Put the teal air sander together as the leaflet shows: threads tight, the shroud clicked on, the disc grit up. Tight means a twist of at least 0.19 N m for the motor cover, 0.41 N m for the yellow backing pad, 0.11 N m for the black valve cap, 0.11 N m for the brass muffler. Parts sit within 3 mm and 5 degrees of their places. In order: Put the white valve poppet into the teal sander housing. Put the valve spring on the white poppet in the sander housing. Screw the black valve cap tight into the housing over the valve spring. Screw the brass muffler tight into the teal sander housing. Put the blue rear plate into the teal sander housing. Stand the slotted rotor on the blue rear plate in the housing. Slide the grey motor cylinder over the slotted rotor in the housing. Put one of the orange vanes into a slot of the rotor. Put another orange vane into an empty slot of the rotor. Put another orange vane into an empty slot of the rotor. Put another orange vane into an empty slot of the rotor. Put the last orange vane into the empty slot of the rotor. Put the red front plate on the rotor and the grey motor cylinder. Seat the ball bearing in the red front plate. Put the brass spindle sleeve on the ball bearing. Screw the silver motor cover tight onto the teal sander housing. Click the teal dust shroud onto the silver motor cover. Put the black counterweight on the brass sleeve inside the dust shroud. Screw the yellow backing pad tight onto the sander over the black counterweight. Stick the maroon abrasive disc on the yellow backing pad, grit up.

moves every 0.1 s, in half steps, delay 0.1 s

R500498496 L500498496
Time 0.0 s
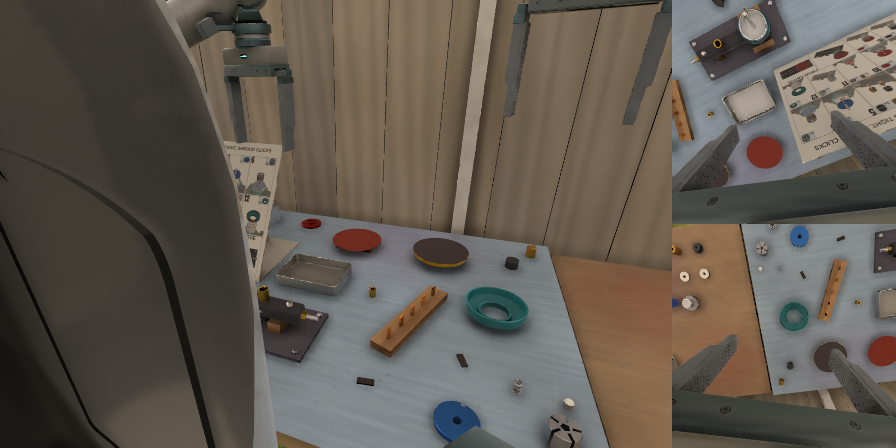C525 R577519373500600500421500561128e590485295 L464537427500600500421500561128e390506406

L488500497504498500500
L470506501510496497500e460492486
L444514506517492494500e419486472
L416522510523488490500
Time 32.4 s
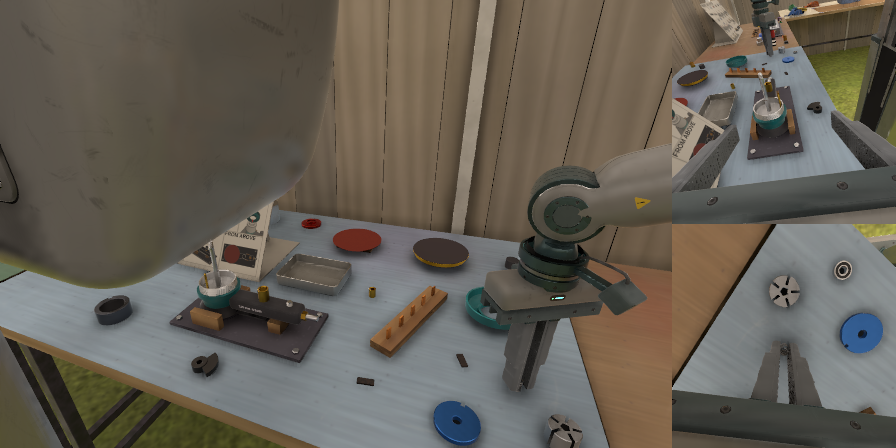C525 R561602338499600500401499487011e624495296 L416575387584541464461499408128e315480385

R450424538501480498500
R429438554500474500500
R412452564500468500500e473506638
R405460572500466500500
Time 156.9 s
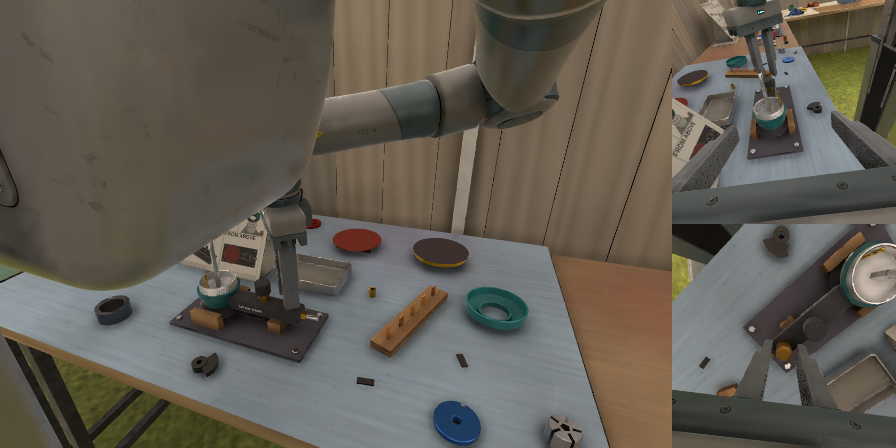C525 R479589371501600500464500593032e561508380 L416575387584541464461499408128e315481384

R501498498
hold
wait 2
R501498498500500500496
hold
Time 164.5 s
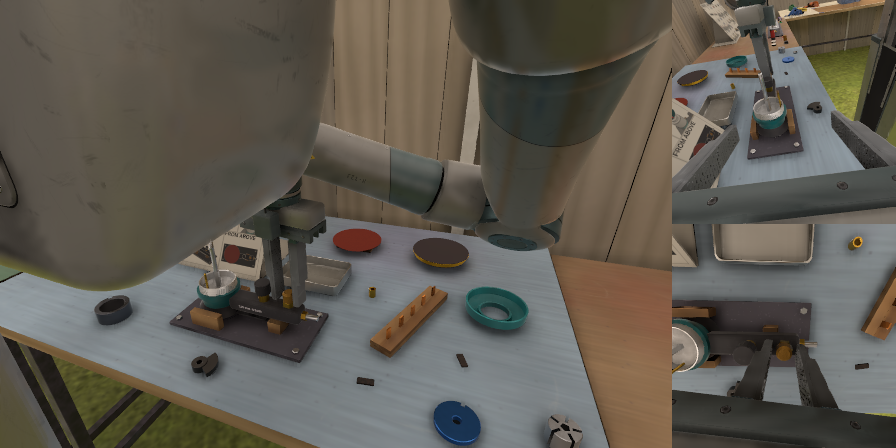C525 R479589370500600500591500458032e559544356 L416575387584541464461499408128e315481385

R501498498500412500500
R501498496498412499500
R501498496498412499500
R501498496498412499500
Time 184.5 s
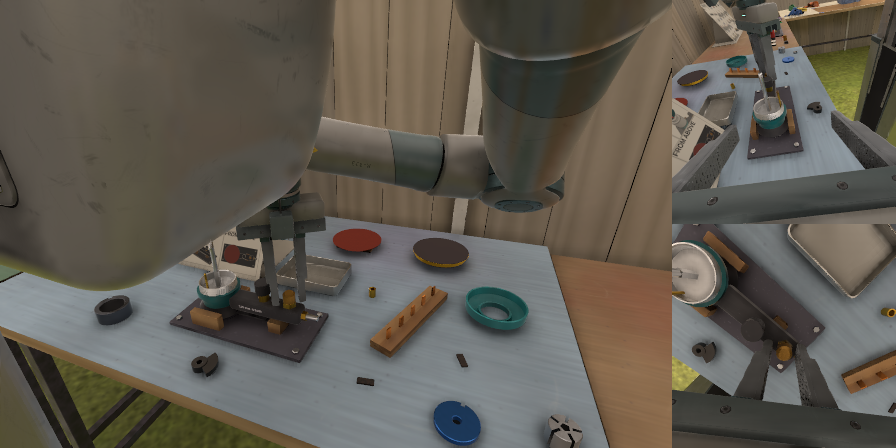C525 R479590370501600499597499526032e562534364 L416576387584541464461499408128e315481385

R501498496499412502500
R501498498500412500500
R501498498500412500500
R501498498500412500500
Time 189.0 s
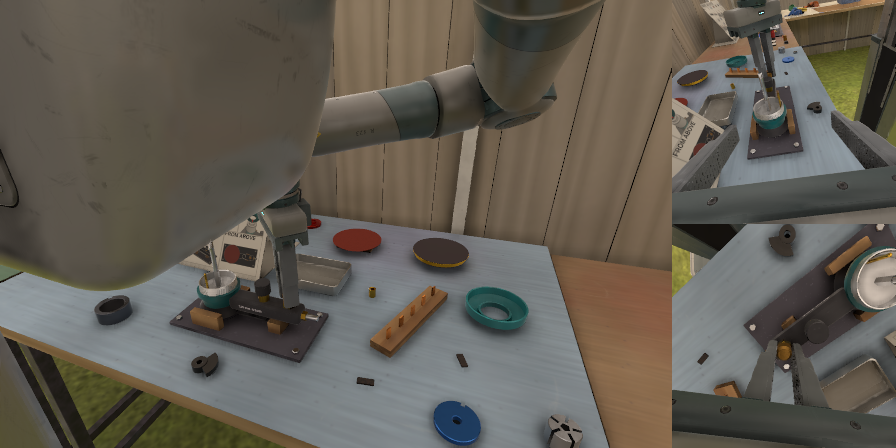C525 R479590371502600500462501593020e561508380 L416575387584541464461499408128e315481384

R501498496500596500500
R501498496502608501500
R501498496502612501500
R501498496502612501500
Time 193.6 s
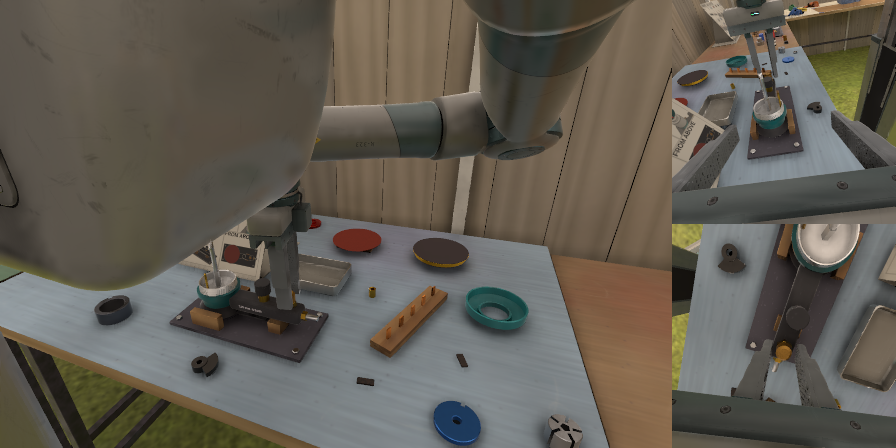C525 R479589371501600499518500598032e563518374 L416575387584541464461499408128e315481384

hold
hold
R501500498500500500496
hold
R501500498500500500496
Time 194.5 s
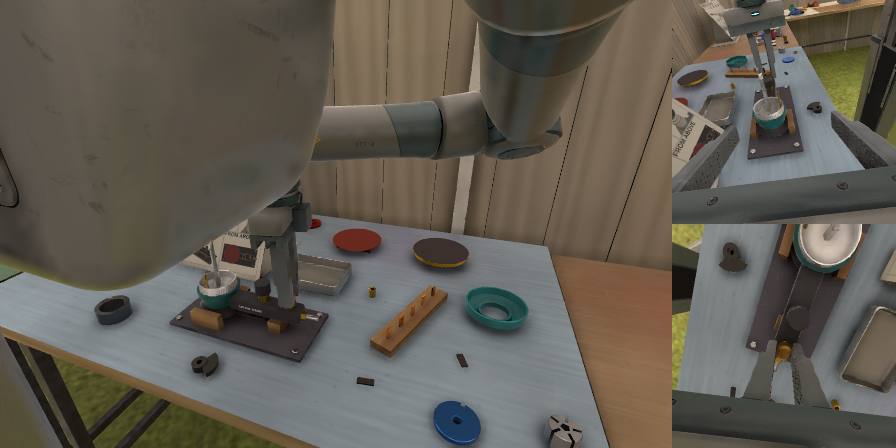C525 R479590371502600499517501598021e562518375 L416575387584541464461499408128e315481384

hold
R501498498500500500496
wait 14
R501498498500502500500
R501498496500512500500
R501498496500520500500
R501498496500528500500
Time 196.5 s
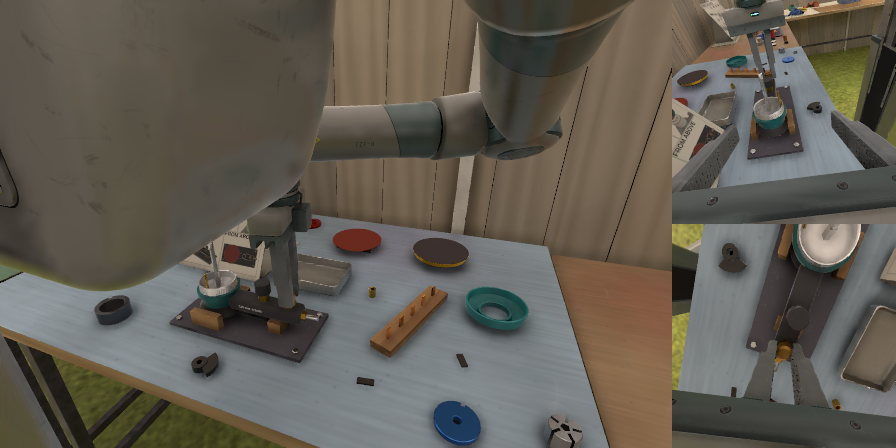C525 R479590371502600499520501598020e562518375 L416575387584541464461499408128e315481384

R501498496500530500500
R501498498500530500500
R501498498500530500500
R501498498500524500500
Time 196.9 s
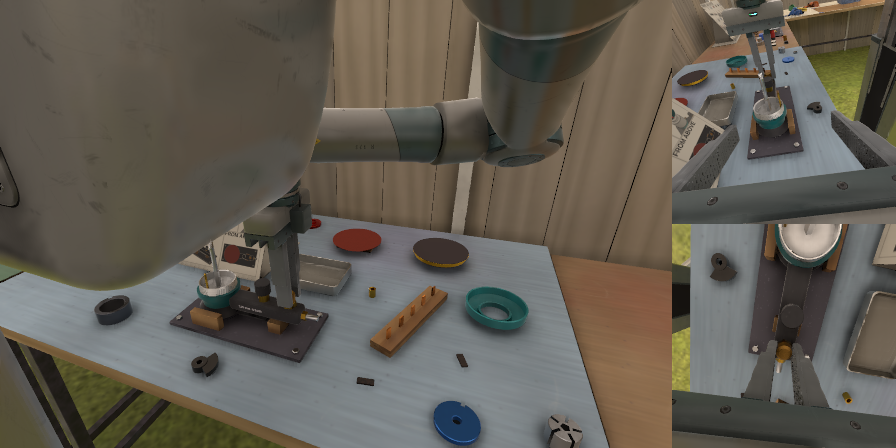C525 R479590370501600499534501594020e563520373 L416575387584541464461499408128e315481384

R501498498502518501500
R501498496502514501500
R501498496500512500500
R501498496500512500500
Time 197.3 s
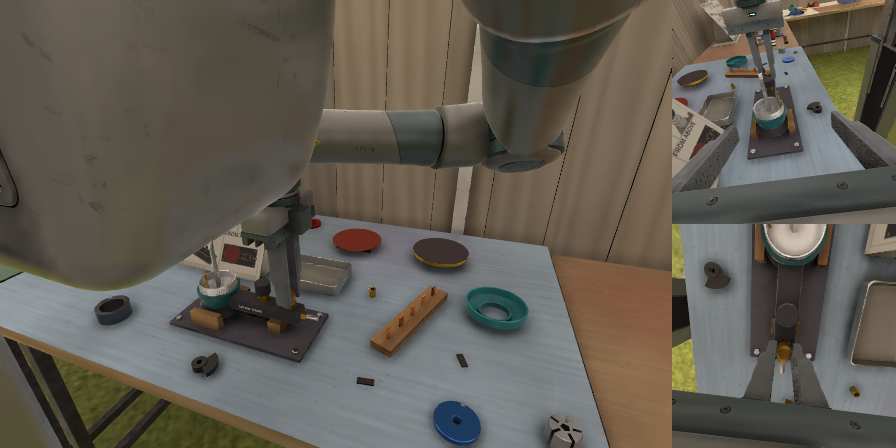C525 R479590370501600499543500590020e563522372 L416575387584541464461499408128e315481384

R501498498500512500500
R501498498500512500500
R501498498500512500500
R501498498500498500500
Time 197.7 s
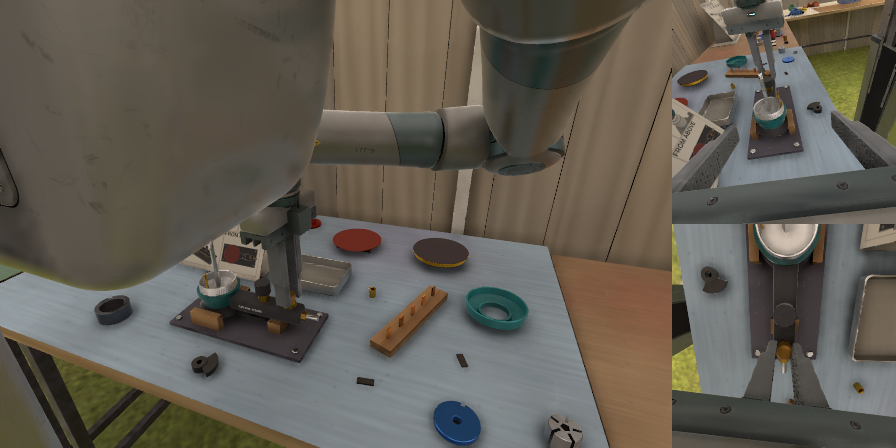C525 R479590370501600499548500587020e563523371 L416575387584541464461499408128e315481384

hold
hold
hold
hold
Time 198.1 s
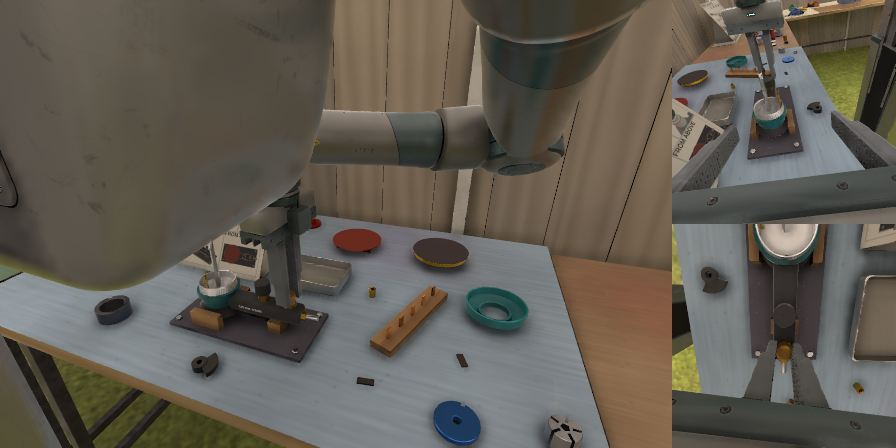C525 R479590370501600499548501588020e563523371 L416575387584541464461499408128e315481384

R501498498500500500515
R501498498500500500512
hold
hold
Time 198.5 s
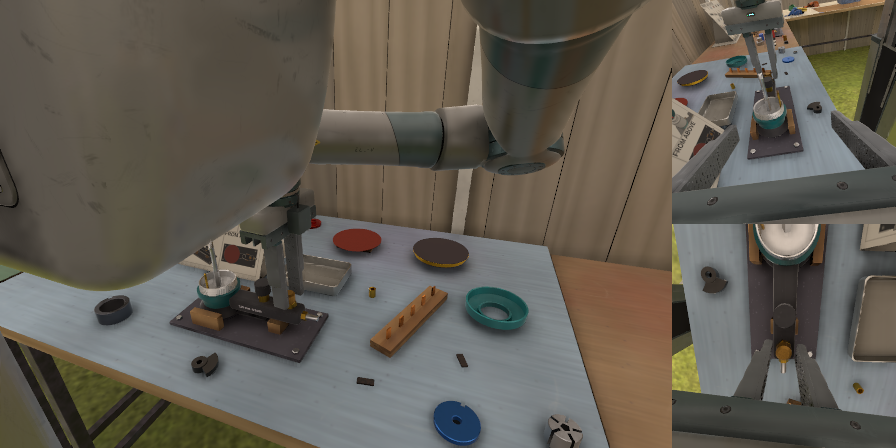C525 R479589371501600499547501588032e563523371 L416575387584541464461499408128e315481384

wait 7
R501500496500494500500
R501500496500472500500
R501498496500450500500
R501498498500440500500
R501498498500452500500
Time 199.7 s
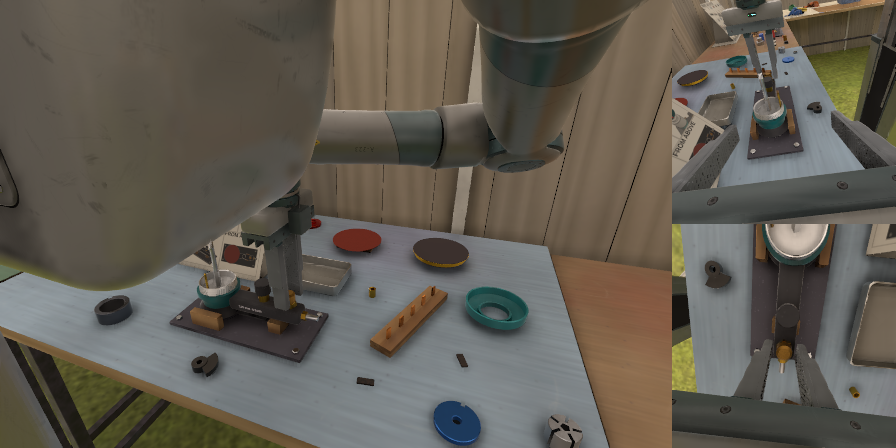C525 R479590370501600499538501592032e563522372 L416575387584541464461499408128e315481384

hold
hold
hold
hold
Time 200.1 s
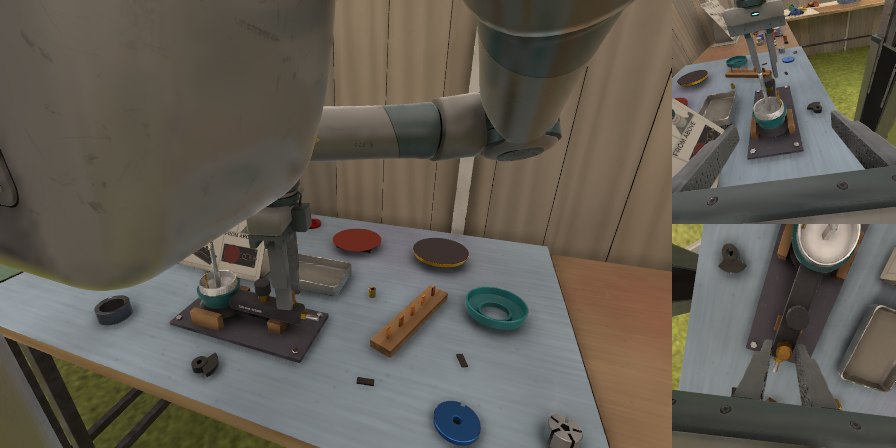C525 R479590371502600499518501598032e562519374 L416576387584541464461499408128e315481384

hold
hold
R501498496500500500468
hold
hold
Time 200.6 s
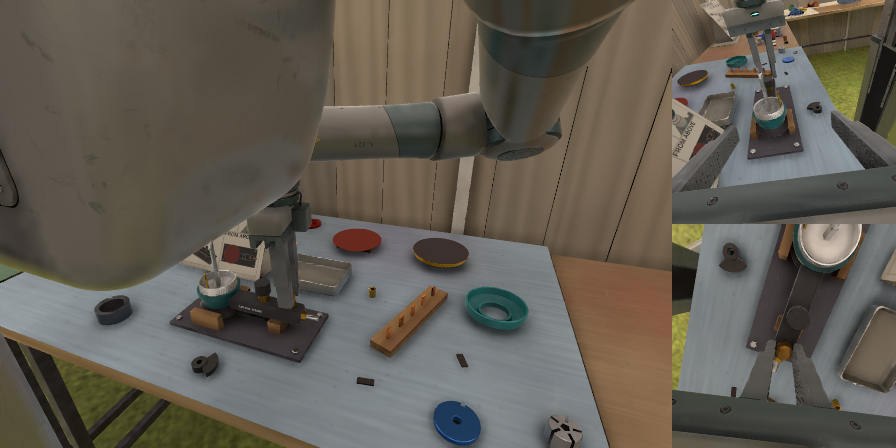C525 R479590371502600499518501598020e562518374 L416575387584541464461499408128e315481384

hold
hold
hold
hold
hold
R501498498
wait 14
R501498498502504501500
R501498498502512501500
R501498498500520500500
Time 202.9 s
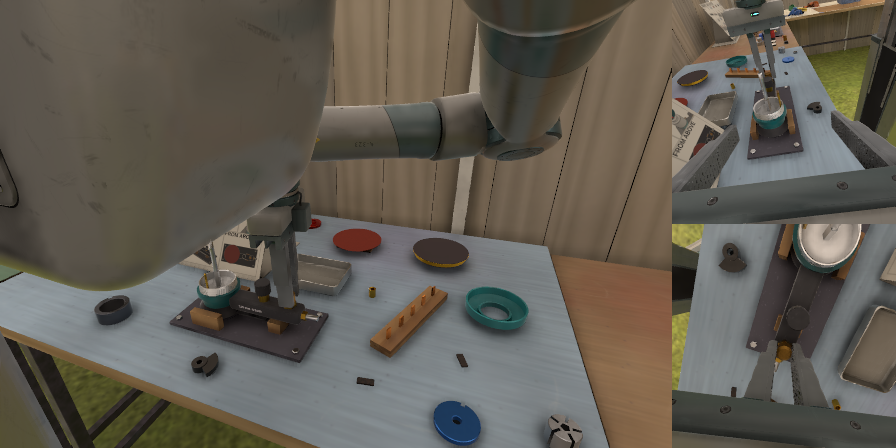C525 R479590371502600499518501598019e562518374 L416575387584541464461499408128e315481384

R501498498500526500500
R501498498500522500500
R501498498500518500500
R503498497500514500500
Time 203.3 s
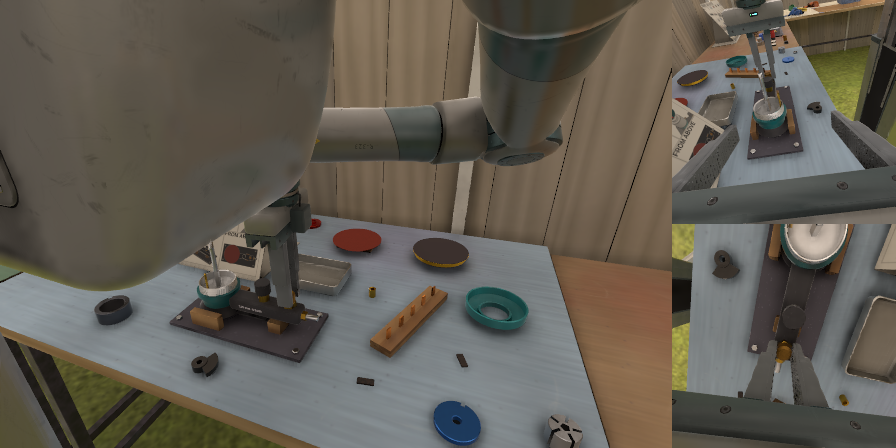C525 R479590371502600499529501596019e562520373 L416575387584541464461499408128e315481384

R501498498500498500500
hold
hold
hold
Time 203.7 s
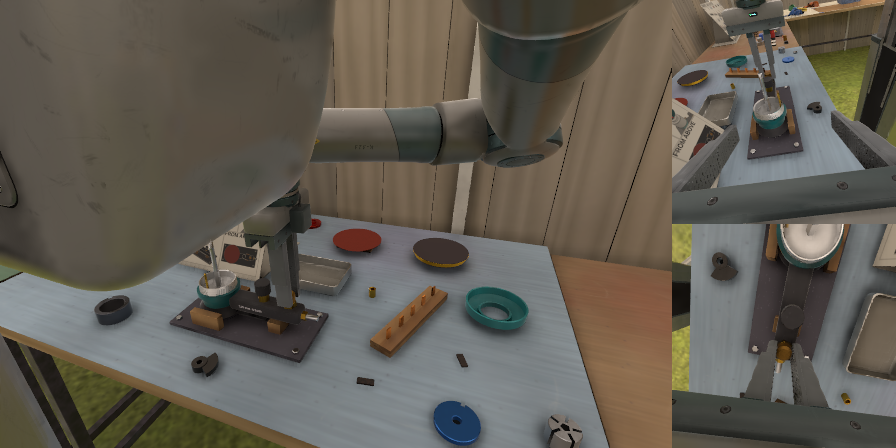C525 R479590371502600499530501595019e563521373 L416575387584541464461499408128e315481384

hold
R501498498500498500515
R501498498500498500512
hold
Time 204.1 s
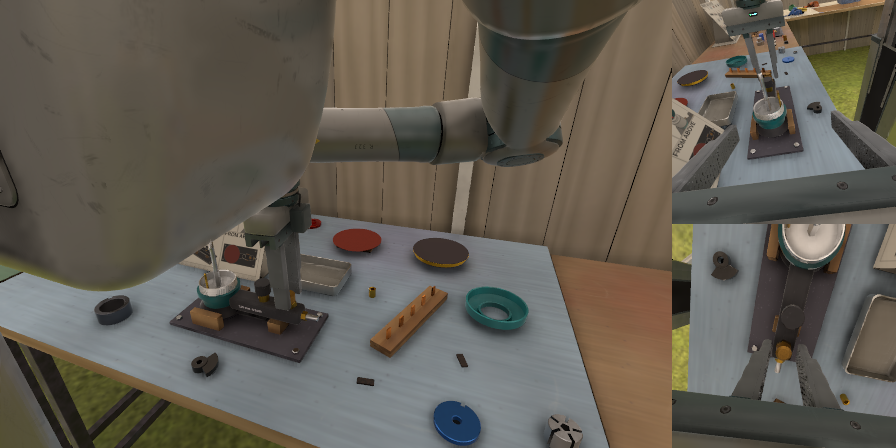C525 R479589371502600499529501596034e562520373 L416575387584541464461499408128e315481385

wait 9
R501496496
R501494496
R501488496e500488500 Le504498506
R501484498
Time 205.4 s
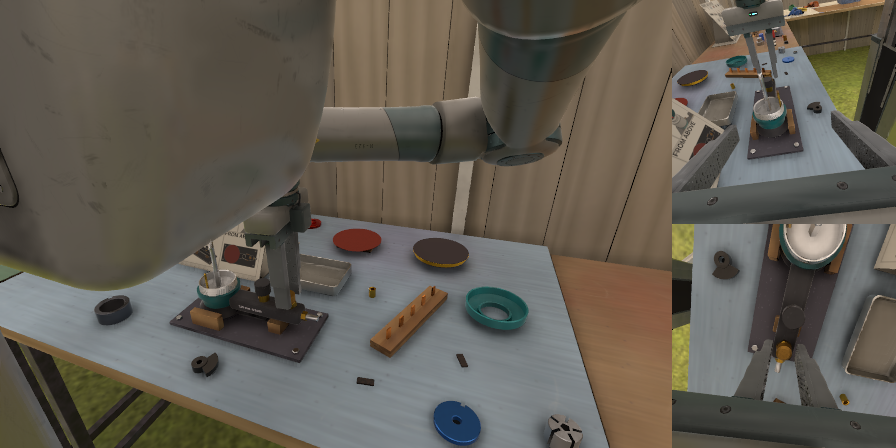C525 R479589371502600499529501596031e562520373 L416575387584541464461499408128e315481384

R501478498e500476500 Le508496507
R501476498e500474500 Le508498507
R501470498e500470500 Le508498507
R501468496e500468500 L501500498e509498506
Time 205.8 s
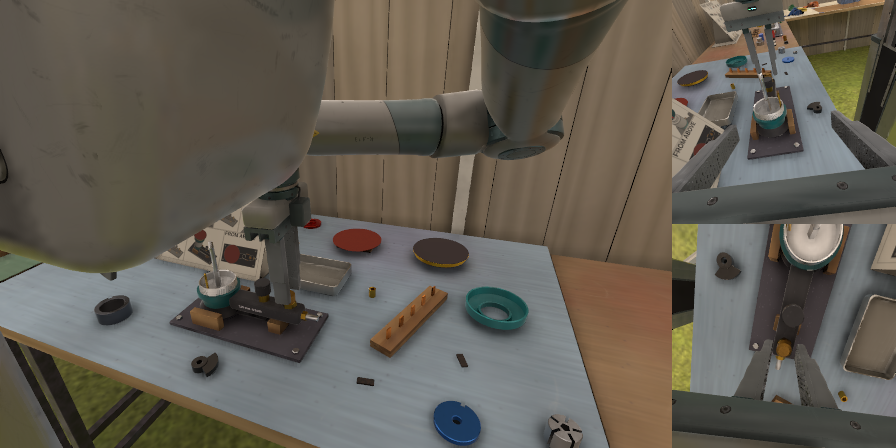C525 R479586371502600499529501596031e562517373 L416575387584541464461499408128e315480385

R501466496e500468500 L501500498e509496506
R501464496e500466500 Le509496506
R501464498e500466500 Le509496506
R501464498e500464500 Le507496503
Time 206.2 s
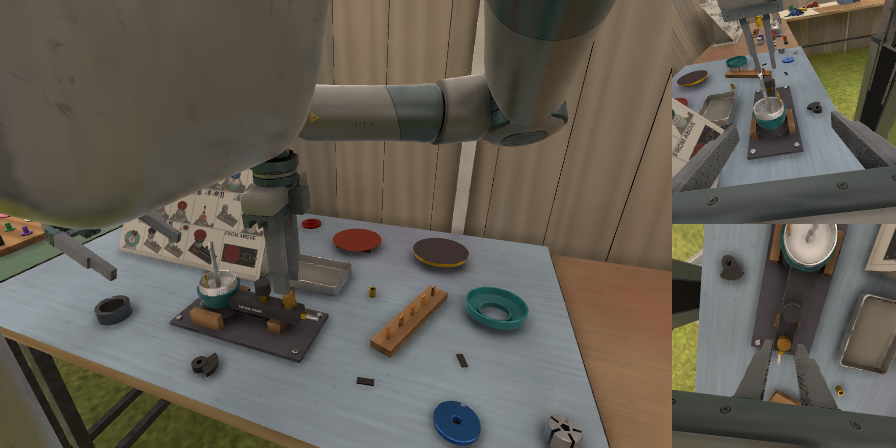C525 R479582371502600499529501596031e562512373 L416576387584541464461499408128e316479386

R501466498e499466502 Le507496503
R501468498e499468502 Le507496503
R501470496e499470502 Le507496503
R501472496e500474500 Le507496503
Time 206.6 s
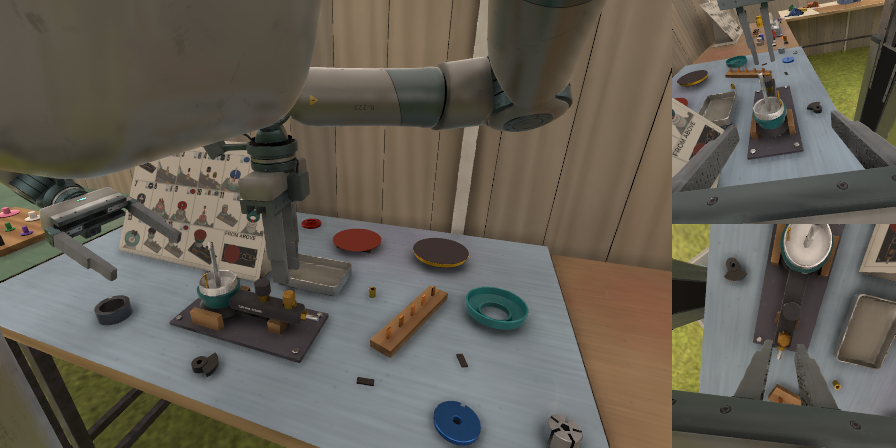C525 R479577371502600499529501596031e562507373 L416576387584541464461499408128e317478386

R501476496
R501482498e500482500 L501496496e506498502
R501486498
hold
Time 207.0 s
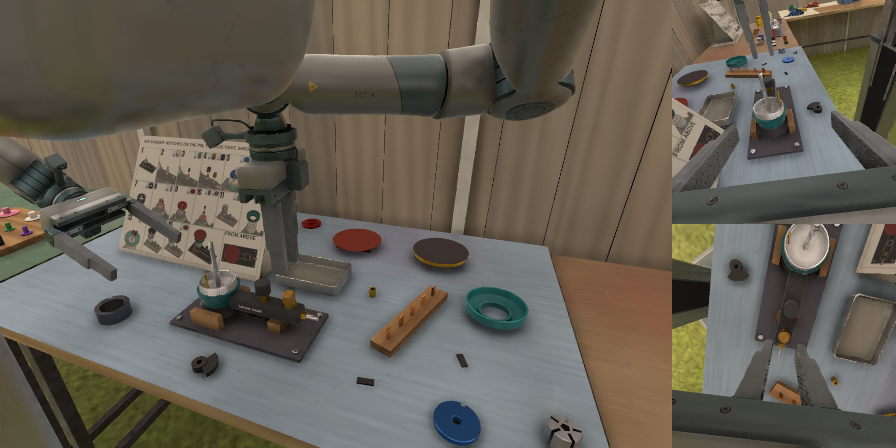C525 R479573370502600499529501596031e562504373 L416576387584541464461499408128e318478387

hold
hold
R516502493500508500500
R530508488502516501505
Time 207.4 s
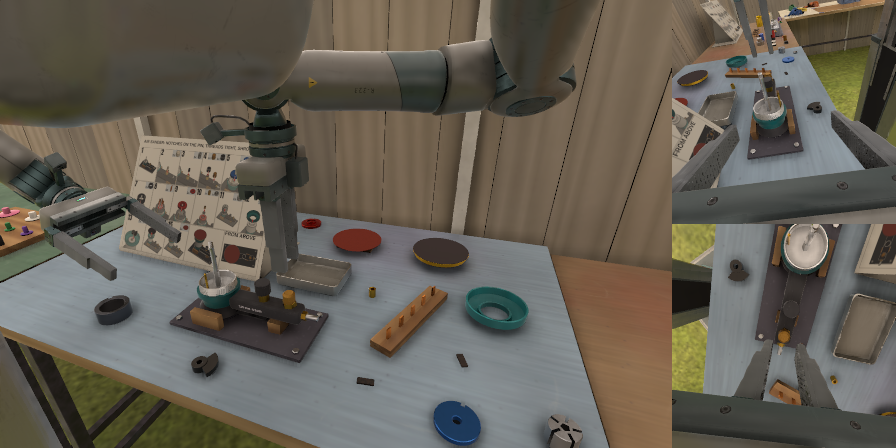C525 R479572371502600499529501596031e562503373 L416575387584541464461499408128e318477387

R552516482502528501500
R567524477502536501504
R577526475502542501500
R580528472502544501506
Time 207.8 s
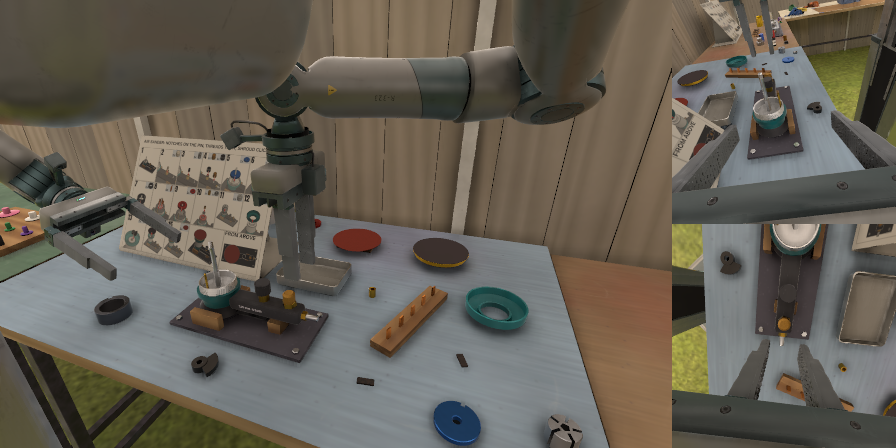C525 R486575368501600499542500591039e569505369 L416575387584541464461499408128e318477387

R580528472502546501500
R583528470502546501506
R585528471502546501500
R585528471502546501506
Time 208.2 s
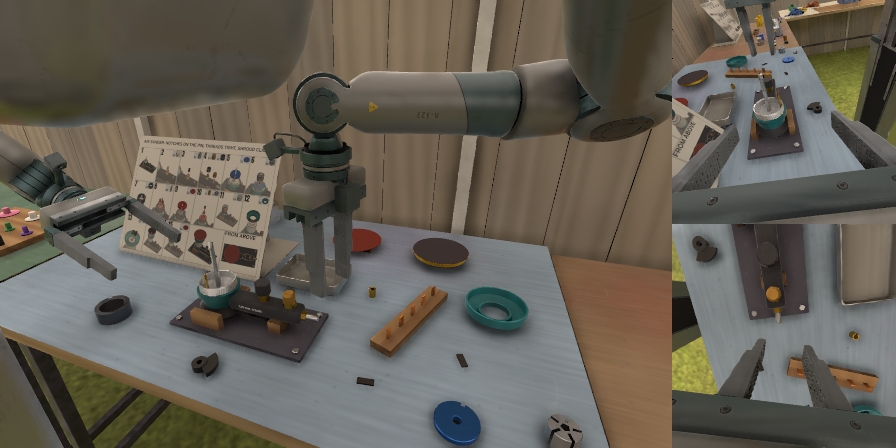C525 R498579365500600500562500578051e581508357 L416575387584541464461499408128e318477387

R585528471502546501500e573502413
R583528469502546501506
R578526460502546501500
R570526448500546500506
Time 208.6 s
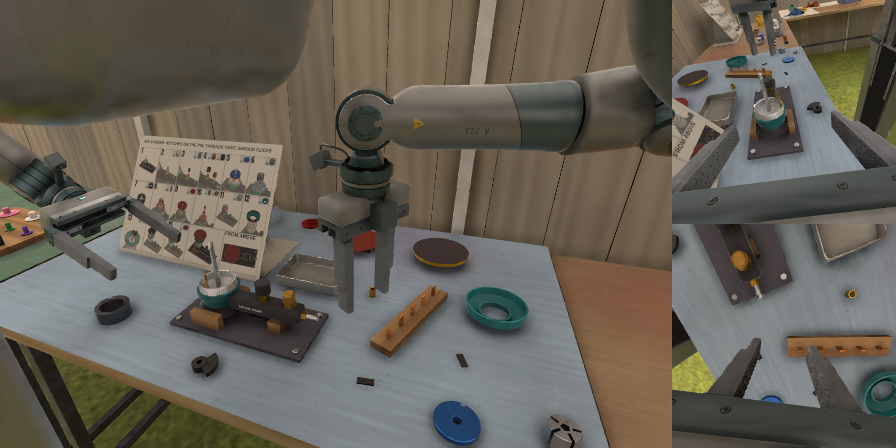C525 R511584360500600500579500561063e592509344 L416575387584541464461499408128e318477387

R564526437500546500500
R559528427500546500505
R556530419500544500500
R554530418500544500500e539504395
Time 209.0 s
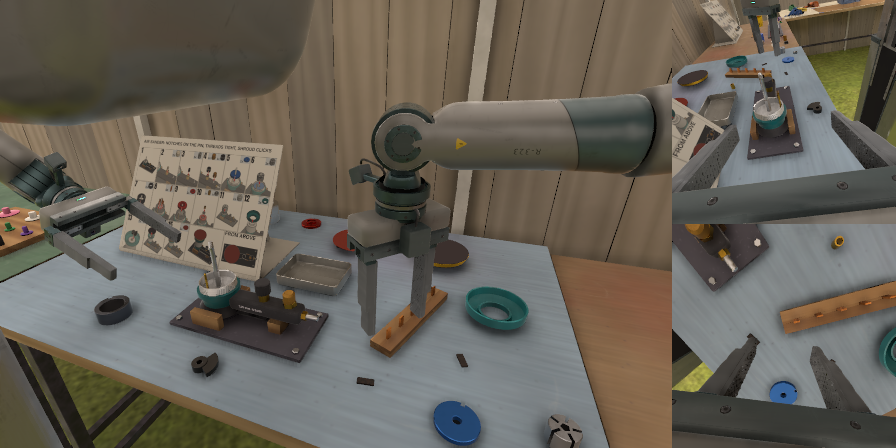C525 R521588351500600500592500540074e601511329 L416575387584541464461499408128e318477387

R552530417500546500500
R552528417500546500500
R553528416500546500500
R552530417500544500500
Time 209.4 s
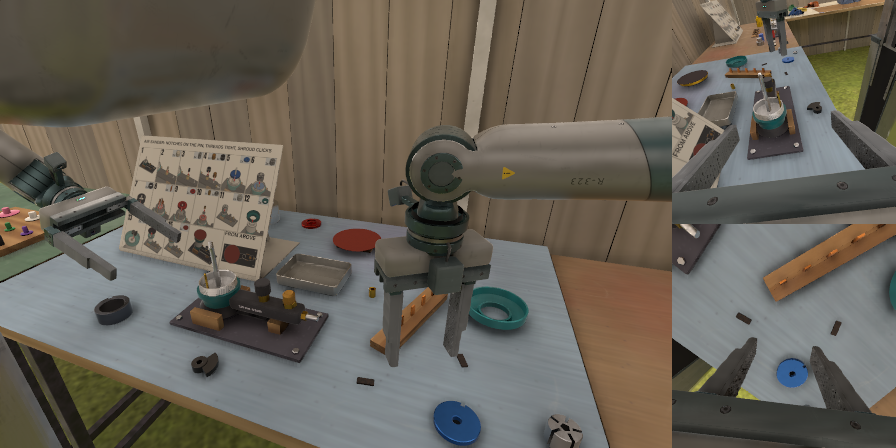C525 R529593339500600500599500517074e607512312 L416575387584541464461499408128e318477387

R545540425500538500500e522486406
R538554436500530500500
R525560454501520498500
R514558469
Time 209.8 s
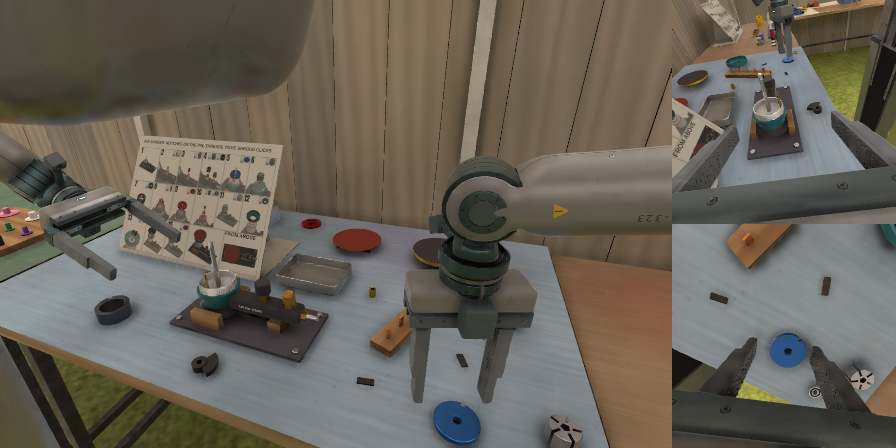C525 R535599328500600500600500497074e610510296 L416575387584541464461499408128e318477387

R507540483
hold
R501508496
hold
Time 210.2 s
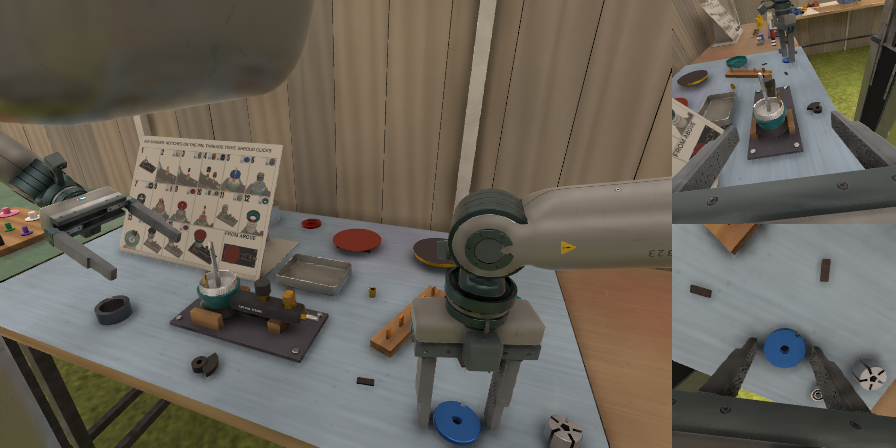C525 R537605326500600500600500494074e610511292 L416575387584541464461499408128e318477387

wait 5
R500500500
hold
hold
R500502500500500500494
R500504500
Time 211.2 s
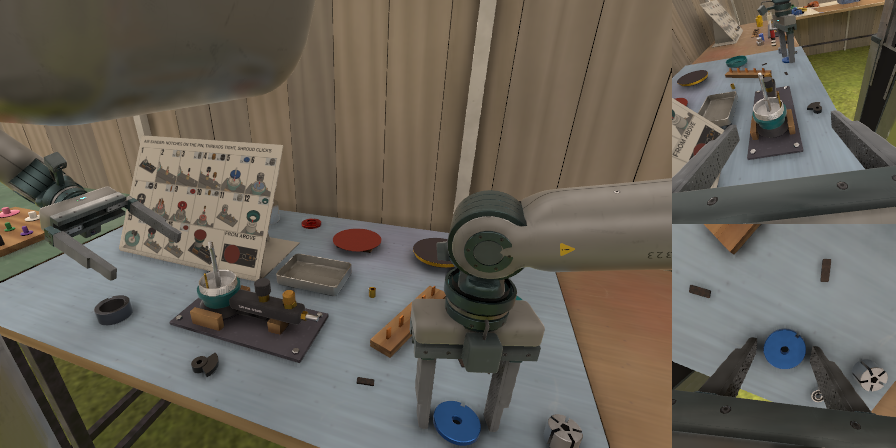C525 R537606326500600500600500494074e610512292 L416575387584541464461499408128e318477387

R500504500500500500494
hold
R501500498502500501494
hold
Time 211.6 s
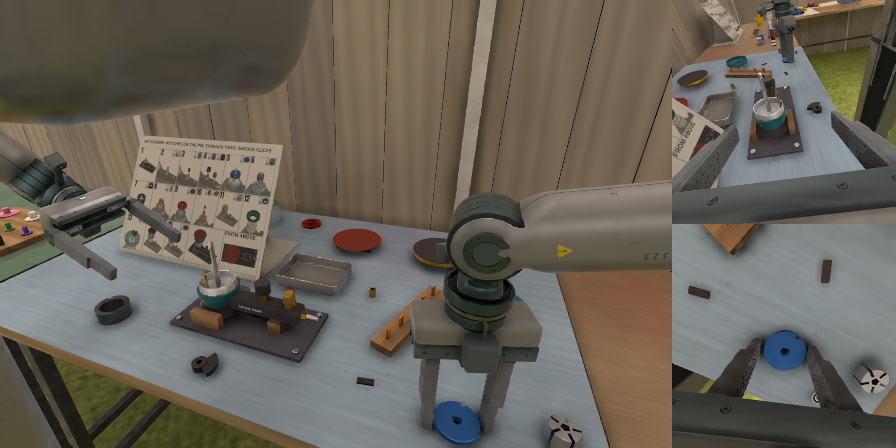C525 R537606326500600500600500494058e609512292 L416575387584541464461499408128e318477387

R501500496500500500494
hold
R501500498500500500494
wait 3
R500484500500492500500
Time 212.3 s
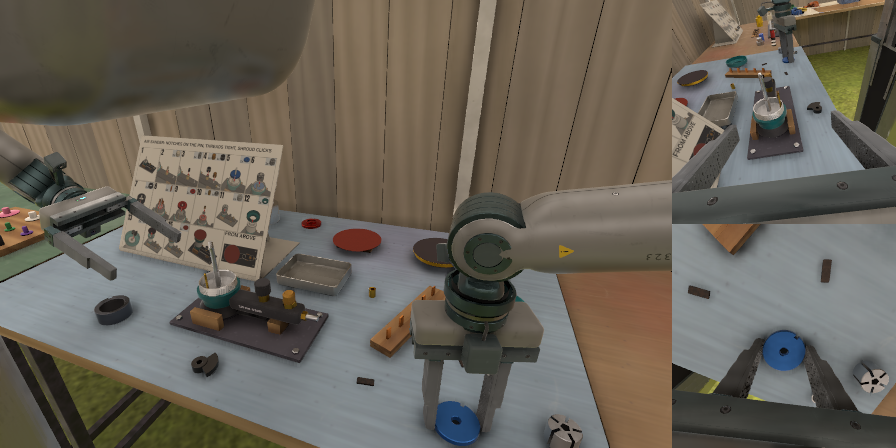C525 R537606326500600500600500494057e609512292 L416575387584541464461499408128e318477387

R501468503500482500500
R499448508499468502500e515472527
R496436516499458502500
R490440526499452502500
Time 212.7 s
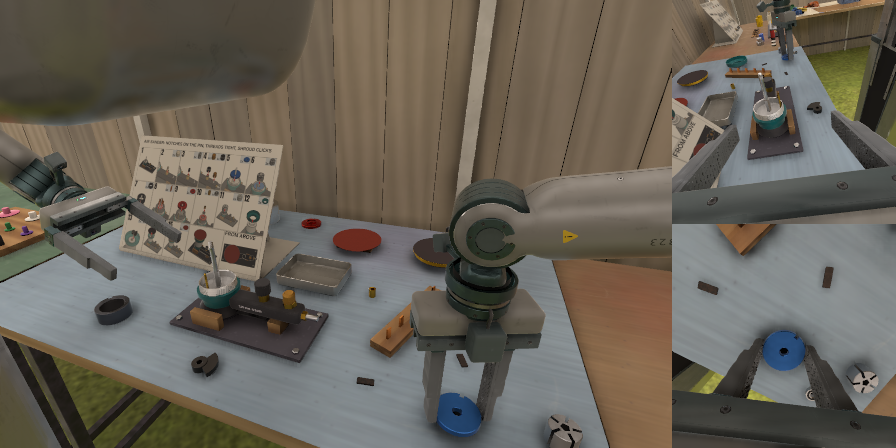C525 R537602327500600501600500504057e610510293 L416575387584541464461499408128e318477387

R482448534500448500500
R477460541500446500500
R475466546500446500500
R474470550500446500500e490490584
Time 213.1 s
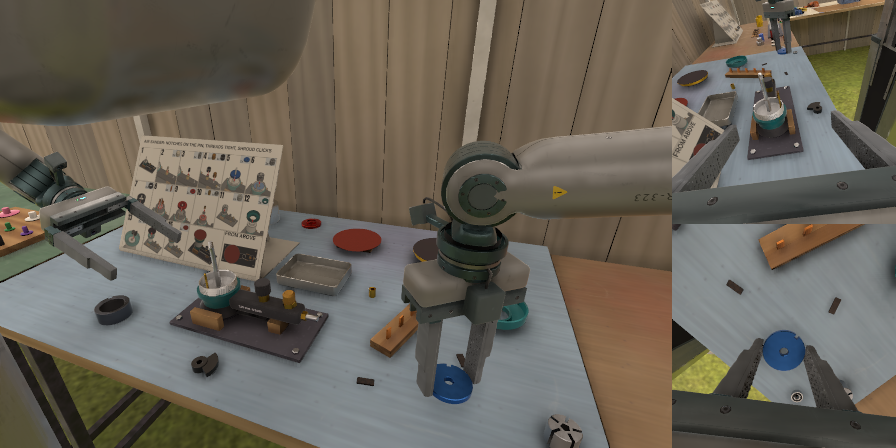C525 R534594332500600501595500530057e612507301 L416575387584541464461499408128e318477387

R474472550500448500500
R474472550500448500500
R474470548500448500500
R475470546500446500500
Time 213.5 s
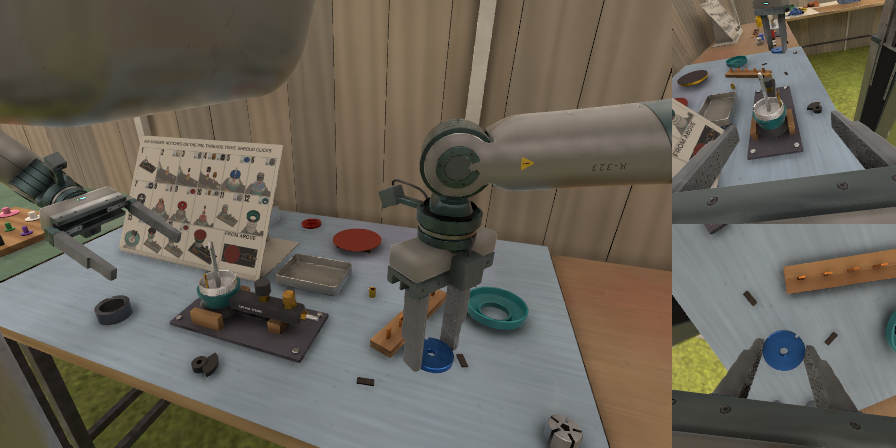C525 R530590340499600500583500555057e610506314 L416575387584541464461499408128e318477387

R473470545500446500500
R473472547500446500500e480474582
R474472550500446500500
R474472550500446500500
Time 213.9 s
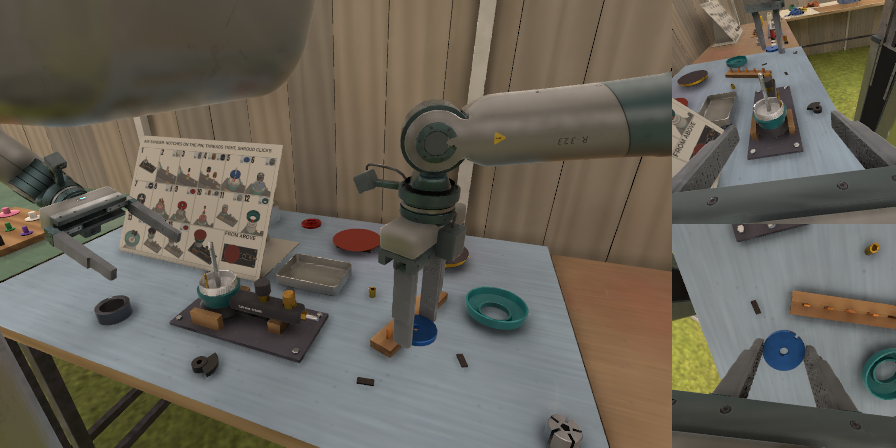C525 R526585348499600500564500577057e607503325 L416575387584541464461499408128e318477387

R474472548500446500500
R474470548500448500500
R474470548500448500500
R471470546502448501500e473462573
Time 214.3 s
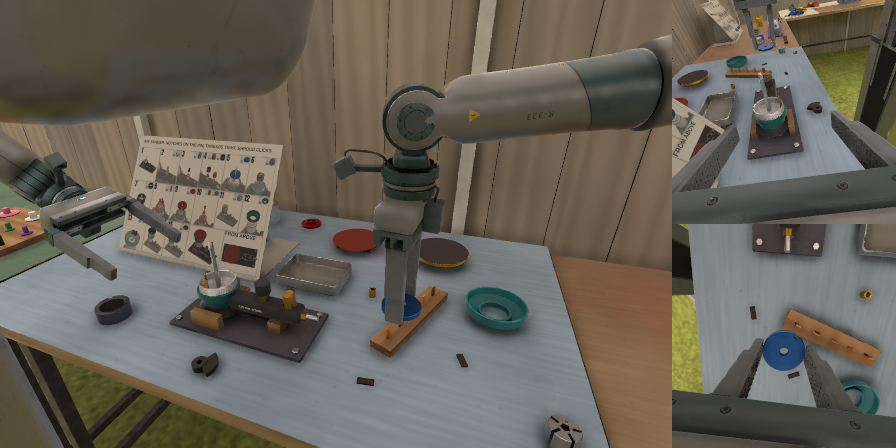C525 R522581356500600500540500592057e604499337 L416575387584541464461499408128e318477387

R466472542502446501500
R456476534502446501500
R446478528500446500500
R440480521500448500500
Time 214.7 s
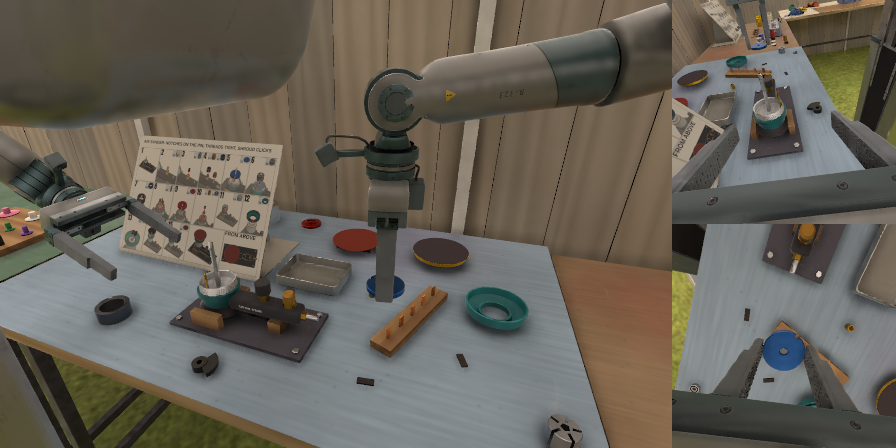C525 R516577362499600500513500599057e600493348 L416575387584541464461499408128e318477387

R436480520500448500500
R434480519500446500500
R434480519500446500500
R434480519500446500500e433472570
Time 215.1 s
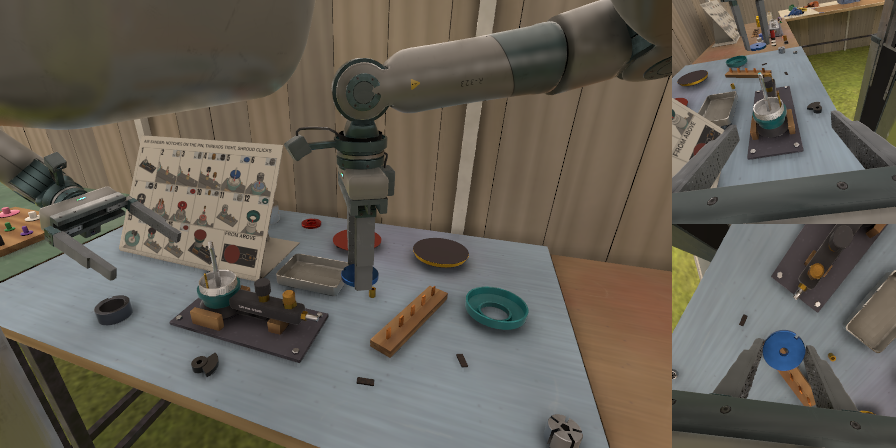C525 R507575366500600500485500599057e591491359 L416575387584541464461499408128e318477387

R434480519500448500500
R432480518499446502500
R432480518501446503500
R432480518501446503500
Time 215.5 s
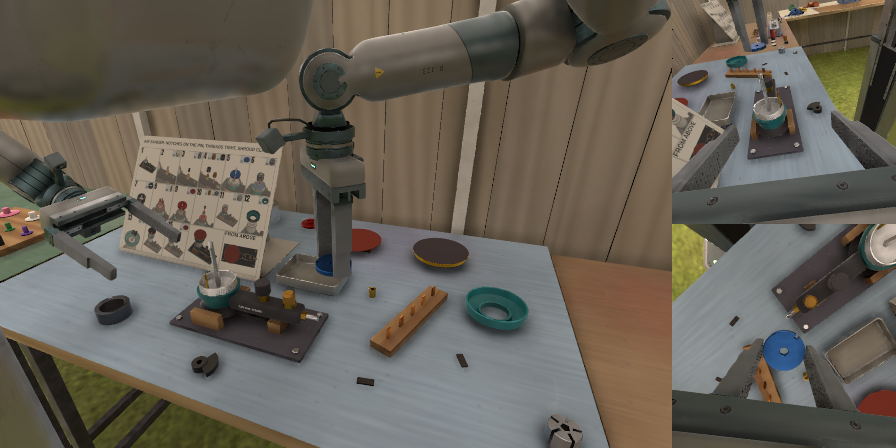C525 R496572369500600500458500591057e581487370 L416575387584541464461499408128e318477387

R432480518502448501500
R432480518502448501500
R431482518500448500500
R432482518500446500500
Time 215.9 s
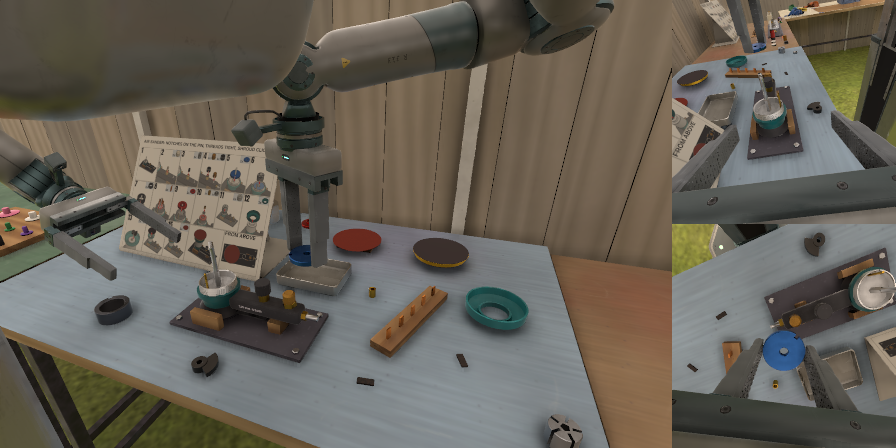C525 R486569372499600500434500575057e570484378 L416575387584541464461499408128e318477387

R432482518500446500500
R432482518502446501500
R432482518502446501500
R432482518502448501500
